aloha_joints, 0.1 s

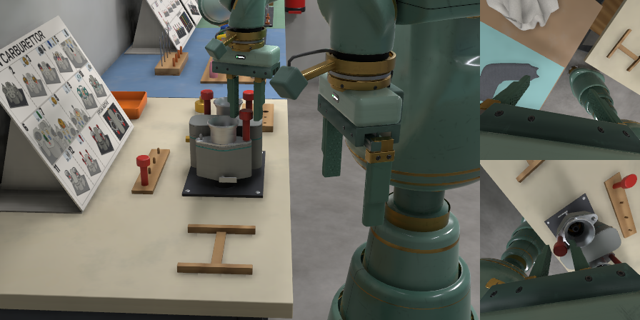R joints 72 20 -77 119 -155 131 173, 343 -38 151, 0 0 -100, 81 -59 0, 36. L joints 12 102 -10 122 128 -97 60, 335 430 222, 0 0 -100, 0 -100 0, 110. Torso joints 380. Base. Camera 590 1008 529, -20 -89 -40, -98 22 -1
[0.208, 1.772, -0.178, 2.137, 2.229, -1.700, 1.043, 1.00, 1.256, 0.350, -1.341, 2.069, -2.703, 2.286, 3.011, 0.32, 0.380, 0.000, 0.000, 0.000]

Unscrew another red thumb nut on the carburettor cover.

[0.207, 1.772, -0.177, 2.137, 2.229, -1.700, 1.043, 1.00, 1.257, 0.352, -1.339, 2.072, -2.702, 2.288, 3.014, 0.32, 0.380, 0.000, 0.000, 0.000]
